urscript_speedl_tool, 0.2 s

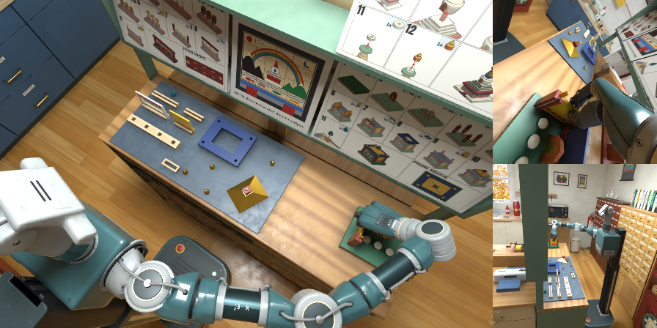R 300 912 191, 5 98 20, -86 -6 51, 1, tips 15 37 124, 24 53 126, 7 53 125, -10 43 56, -22 42 51. Base. Camera 1027, -4 92 39, 100 5 0

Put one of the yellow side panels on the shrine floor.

speedl(in_tool([0.002, -0.001, 0.002, 0.00, 0.00, 0.00]), a=5)
rq_move(255)
set_thumb([0.000, -0.015, 0.012])
set_index([0.001, 0.006, 0.004])
set_middle([0.000, 0.005, 0.005])
set_ring([0.000, 0.000, 0.000])
set_little([0.000, 0.000, 0.000])
set_base([0.000, 0.000, 0.00])
